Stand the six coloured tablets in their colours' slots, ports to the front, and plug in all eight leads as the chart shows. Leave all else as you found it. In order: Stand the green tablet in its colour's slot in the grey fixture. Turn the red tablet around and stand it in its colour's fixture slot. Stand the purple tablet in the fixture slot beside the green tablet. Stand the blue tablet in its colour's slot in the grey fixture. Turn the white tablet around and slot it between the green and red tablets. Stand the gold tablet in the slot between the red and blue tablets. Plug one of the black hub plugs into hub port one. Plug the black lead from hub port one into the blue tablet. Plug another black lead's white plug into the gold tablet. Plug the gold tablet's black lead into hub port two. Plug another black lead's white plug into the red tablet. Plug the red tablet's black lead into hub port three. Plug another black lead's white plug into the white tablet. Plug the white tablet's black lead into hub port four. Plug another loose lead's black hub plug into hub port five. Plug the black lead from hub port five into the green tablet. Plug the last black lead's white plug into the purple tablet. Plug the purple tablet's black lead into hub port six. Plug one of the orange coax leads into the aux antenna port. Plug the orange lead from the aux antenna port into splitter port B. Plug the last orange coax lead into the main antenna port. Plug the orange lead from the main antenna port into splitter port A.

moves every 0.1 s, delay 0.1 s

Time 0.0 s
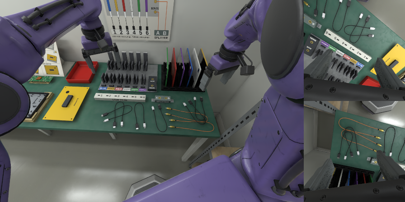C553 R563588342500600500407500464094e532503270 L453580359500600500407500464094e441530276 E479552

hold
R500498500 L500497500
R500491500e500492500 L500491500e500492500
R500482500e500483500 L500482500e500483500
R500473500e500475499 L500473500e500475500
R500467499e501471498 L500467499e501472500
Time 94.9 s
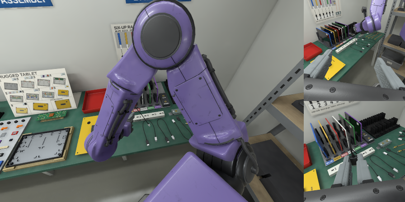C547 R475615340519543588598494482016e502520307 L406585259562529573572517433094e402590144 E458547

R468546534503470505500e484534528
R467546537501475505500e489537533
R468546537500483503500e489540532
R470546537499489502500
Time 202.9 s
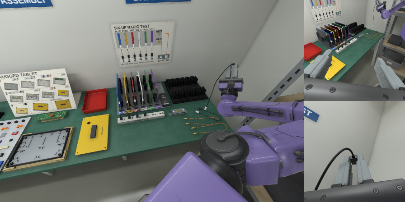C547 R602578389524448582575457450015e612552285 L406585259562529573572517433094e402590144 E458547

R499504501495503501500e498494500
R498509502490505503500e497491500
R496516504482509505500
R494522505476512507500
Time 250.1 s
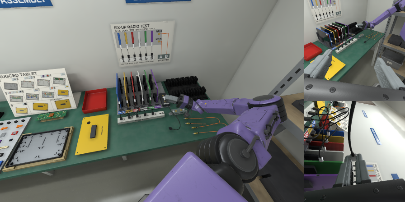C547 R520634386404486523507404471012e601581319 L406584259562529573572517433094e402590144 E458547

R491559539479513496500
R489555536482512497500
R486546531485510498500
R485532527489508499500
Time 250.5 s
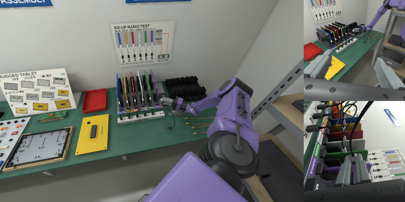C547 R518651398407496536501400492012e581578338 L406585259562529573572517433094e402590144 E458547

R486519523
R489509516
hold
hold
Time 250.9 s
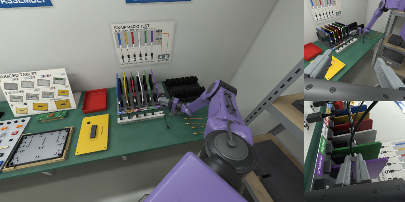C547 R514658405409500541500400500012e571584343 L406585259562529573572517433094e402590144 E458547

hold
hold
hold
hold
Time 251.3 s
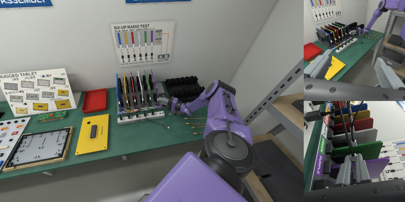C547 R513658405409500542500400500012e570584343 L406585259562529573572517433094e402590144 E458547

hold
hold
hold
hold
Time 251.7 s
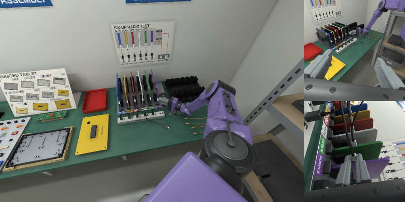C547 R513658405409500542500400500012e570584343 L406585259562529573572517433094e402590144 E458547

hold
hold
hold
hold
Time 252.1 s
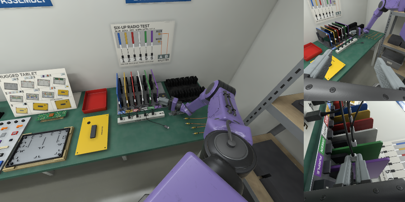C547 R513658405409500542500400500012e570584343 L406585259562529573572517433094e402590144 E458547

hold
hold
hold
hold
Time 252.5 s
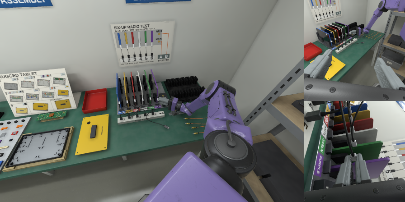C547 R513658405409500542500400500012e570584343 L406585259562529573572517433094e402590144 E458547

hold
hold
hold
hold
